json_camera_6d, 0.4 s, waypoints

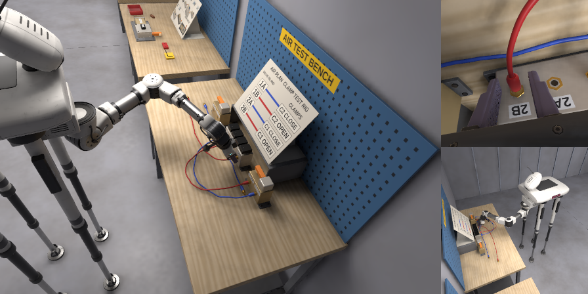R 62 48 1304, 36 52 78, -34 -70 63, 36. Base. Camera 1880, 11 -69 -72
{"arm": {"position": [0.062, 0.048, 1.304], "rotation": [-0.870, 0.487, 0.078, -0.337, -0.703, 0.627], "gripper": 0.036}, "base": [0.000, 0.000, 0.000]}

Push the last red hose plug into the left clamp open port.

{"arm": {"position": [0.060, 0.044, 1.299], "rotation": [-0.870, 0.487, 0.076, -0.339, -0.704, 0.625], "gripper": 0.036}, "base": [0.000, 0.001, 0.000]}
